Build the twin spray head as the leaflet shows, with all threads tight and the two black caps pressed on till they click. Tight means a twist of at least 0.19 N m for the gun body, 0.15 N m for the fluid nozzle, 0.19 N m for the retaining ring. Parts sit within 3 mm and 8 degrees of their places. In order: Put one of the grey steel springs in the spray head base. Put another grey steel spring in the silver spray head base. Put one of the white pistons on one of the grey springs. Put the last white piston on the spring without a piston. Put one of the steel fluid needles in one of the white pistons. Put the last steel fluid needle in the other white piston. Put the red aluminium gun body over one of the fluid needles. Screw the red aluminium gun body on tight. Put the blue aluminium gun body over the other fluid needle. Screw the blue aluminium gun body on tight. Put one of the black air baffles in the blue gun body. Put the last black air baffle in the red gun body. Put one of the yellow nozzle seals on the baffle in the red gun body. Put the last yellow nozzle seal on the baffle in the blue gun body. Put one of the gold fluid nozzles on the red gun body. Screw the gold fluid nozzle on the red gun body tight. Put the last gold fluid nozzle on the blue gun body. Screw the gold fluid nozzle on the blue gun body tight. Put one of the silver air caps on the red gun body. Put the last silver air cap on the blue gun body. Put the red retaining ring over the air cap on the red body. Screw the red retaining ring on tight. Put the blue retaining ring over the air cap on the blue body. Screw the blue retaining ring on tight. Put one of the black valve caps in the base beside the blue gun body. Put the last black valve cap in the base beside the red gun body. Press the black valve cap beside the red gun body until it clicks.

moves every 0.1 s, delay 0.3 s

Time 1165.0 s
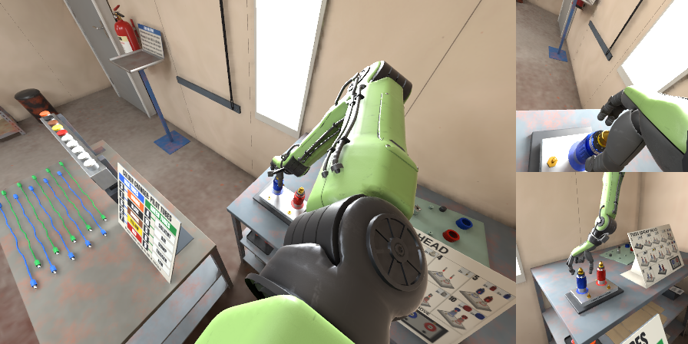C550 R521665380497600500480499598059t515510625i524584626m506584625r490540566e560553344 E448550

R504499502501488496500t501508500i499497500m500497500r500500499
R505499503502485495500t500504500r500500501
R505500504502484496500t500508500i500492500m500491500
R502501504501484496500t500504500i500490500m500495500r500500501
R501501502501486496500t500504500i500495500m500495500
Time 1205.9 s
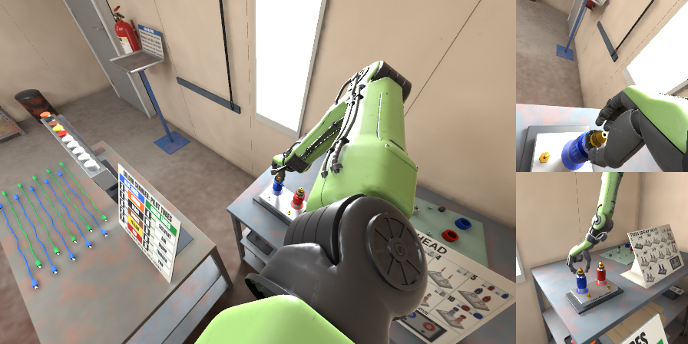C550 R523666383501600498469502595035t515522625i524572626m506572625r490540566e562553343 E448550

R498501500501485497500
R499501501500485499500
R500500501499485501500
R502500500499485502500
R501499499501485501500
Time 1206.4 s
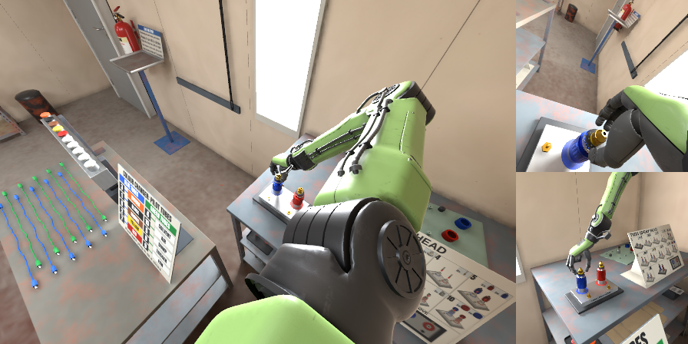C550 R523667382501600499445501583035t515522625i524572626m506572625r490540566e572559337 E448550

R500499499503485499500
R499499499504485498500
R499499499505485498500
R500500498505485498500
R500500498504489498500
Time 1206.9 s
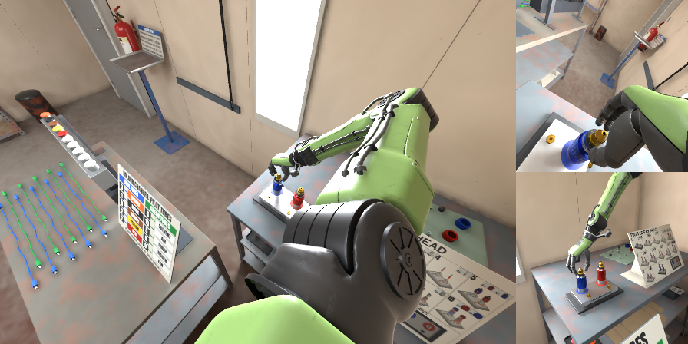C550 R523667383501600501424500565035t515522625i524572626m506572625r490540566e574561335 E448550

hold
hold
hold
hold
Rt500506500i500494500m500495500
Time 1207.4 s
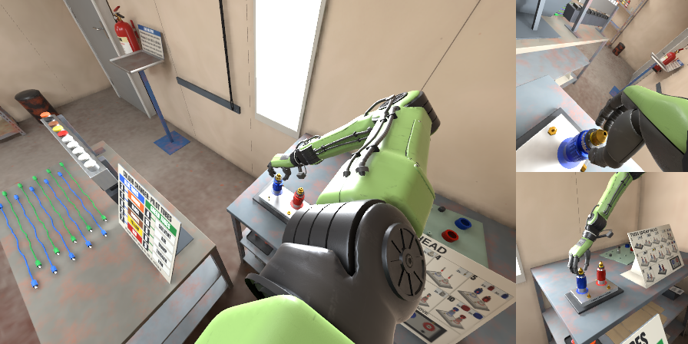C550 R523667382503600508412499548035t515522625i524572626m506572625r490540566e575562334 E448550

Rt500513500i500487500m500488500
Rm500488500
Rt500506499i499497499m500497499
Rt501516495i499492497m500494497r500501498
R500500500t502526490i498487495m500489495r500500497
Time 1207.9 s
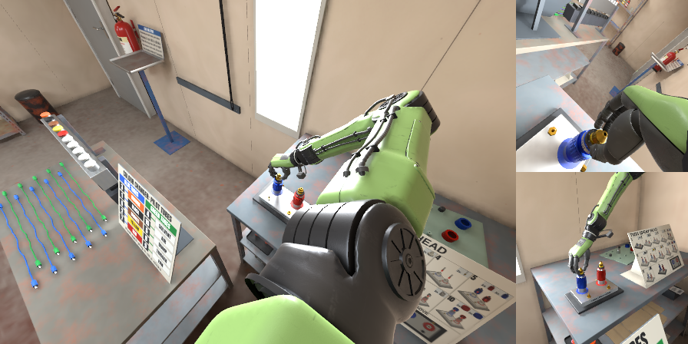C550 R523667382503600508413499548019t515530625i524563626m506564625r490540566e575562334 E448550

Rt503529488i498485495m499486495r500500497
Rt503526489m499488495r500500497
R500501501500501500500r500500497
R500501502498507501500t503524490r500500497
R500502503496512502500t502518493i497493498m501491496r500500497
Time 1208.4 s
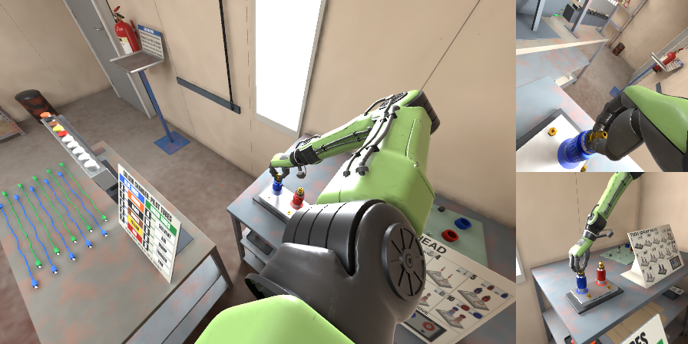C550 R523666382503600508413499548005t515536623i524555623m505559624r490540563e575562335 E448550

R500502503495515502500t501510497i498497499m502494498r500501497
R500502503495515501500t500505498i498500500m502497499r500501497
R500503503495516501500t500505499i499500500
R500503502497516500500m500497499r500501499
R501503500500515498500t502512497i499496499m500495499r500502500
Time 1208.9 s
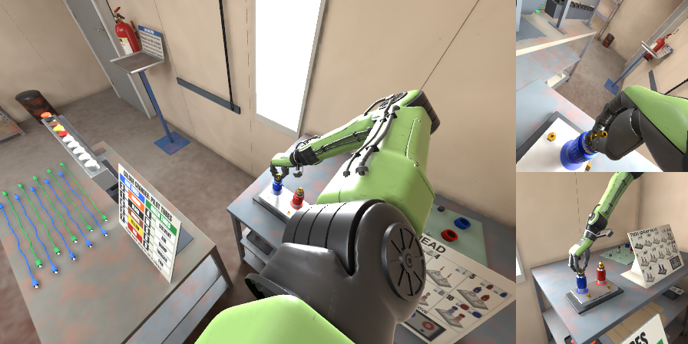C550 R523666383500600502422499562006t515536624i524555624m505560625r490541558e575562335 E448550

R501502500501515498500t503517495i498494498m500493498
R501502500501515500500t503515495m500494498
R502501501500516502500t503512496i499498499
R502501501499515503500t504510497i499499500m500496499r499500499
R503501503498515502500
